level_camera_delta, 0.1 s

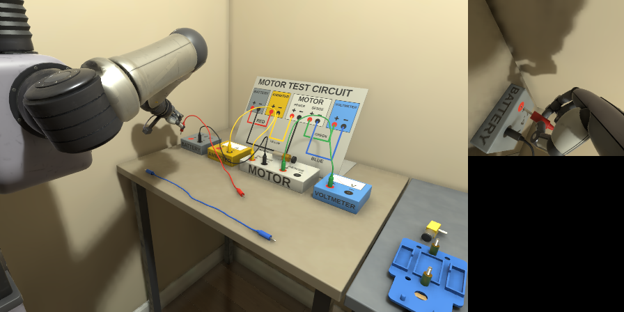R -178 303 972, 69 67 29, -38 0 92, 2, tips 15 27 90, 16 46 92, 6 38 53, -8 36 47. Base. Camera 404, 1 39 92, 100 -1 0

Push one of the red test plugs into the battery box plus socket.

R508497530508484483498t501514493i503486491m500500500r500500500 B500500500
